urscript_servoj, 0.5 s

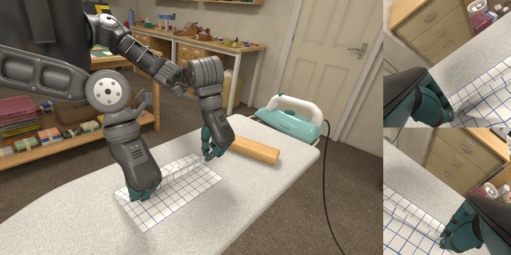R joints 101 14 -113 70 -93 63 -118, 651 -38 940, -24 2 -97, 97 -6 -24, 0, tips 14 41 125, 19 52 126, 6 45 63, -10 44 55. L joints 59 21 -41 74 39 -92 25, 665 169 940, -25 2 -97, -97 7 25, 0, tips 13 -41 124, 17 -51 125, 6 -45 63, -10 -43 56. Torso joints 311. Base. Camera 943 -229 1296, -57 66 -49, 73 68 6
servoj([1.7611, 0.2457, -1.9661, 1.2153, -1.6300, 1.0999, -2.0560]) # right
rq_move(255) # right
set_thumb([0.014, 0.041, 0.125]) # right
set_index([0.019, 0.052, 0.126]) # right
set_middle([0.006, 0.045, 0.063]) # right
set_ring([-0.010, 0.044, 0.055]) # right
servoj([1.0272, 0.3634, -0.7160, 1.2901, 0.6756, -1.5988, 0.4426]) # left
rq_move(255) # left
set_thumb([0.013, -0.041, 0.124]) # left
set_index([0.017, -0.051, 0.125]) # left
set_middle([0.006, -0.045, 0.063]) # left
set_ring([-0.010, -0.043, 0.056]) # left
set_torso([0.311])
set_base([0.000, 0.000, 0.0000])

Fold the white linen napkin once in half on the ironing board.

servoj([1.5921, 0.0637, -1.8969, 0.7273, -1.4716, 1.1760, -2.3970]) # right
set_thumb([0.017, 0.057, 0.120]) # right
set_index([0.019, 0.037, 0.120]) # right
servoj([1.1715, 0.1839, -0.7475, 0.7982, 0.6893, -1.5172, 0.2860]) # left
rq_move(254) # left
set_thumb([0.017, -0.055, 0.119]) # left
set_index([0.019, -0.038, 0.120]) # left
